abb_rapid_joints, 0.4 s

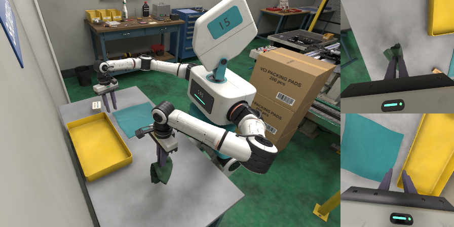R joints 91 44 -79 69 -85 101 -85, 548 -303 942, -5 13 -99, 93 37 0, 34. L joints 118 45 -103 102 -69 93 65, 440 208 1003, 0 0 -100, 16 -99 0, 8. Torso joints 306. Base. Camera 640 642 1636, -36 -70 -62, -91 42 6
T_ROB_R: MoveAbsJ [91.2,44.0,-78.7,69.2,-85.4,101.1,-85.0], vmax, fine, tool0;
T_ROB_R: g_MoveTo 34.4;
T_ROB_L: MoveAbsJ [118.3,44.6,-102.8,102.4,-69.0,93.4,65.4], vmax, fine, tool0;
T_ROB_L: g_MoveTo 8.4;
Set_torso [306.0];
Set_base [0.0,0.0,0.0];

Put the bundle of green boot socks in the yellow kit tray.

T_ROB_R: MoveAbsJ [91.2,44.0,-78.7,69.4,-85.3,101.1,-84.9], vmax, fine, tool0;
T_ROB_L: MoveAbsJ [118.2,45.0,-102.6,102.6,-69.0,93.2,64.9], vmax, fine, tool0;
T_ROB_L: g_MoveTo 4.1;
Set_base [-20.0,1.3,-10.4];
